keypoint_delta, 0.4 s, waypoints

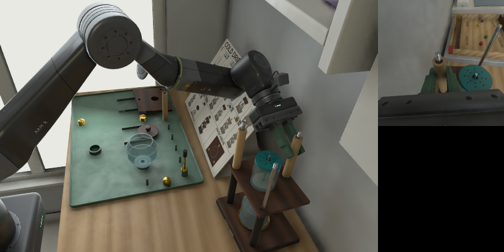R 254 488 528, 39 49 -78, -90 0 -45, 19. Base. Camera 734, 2 62 78, 100 -3 0

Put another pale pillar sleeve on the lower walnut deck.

R500506500512500507487500494 B500500500
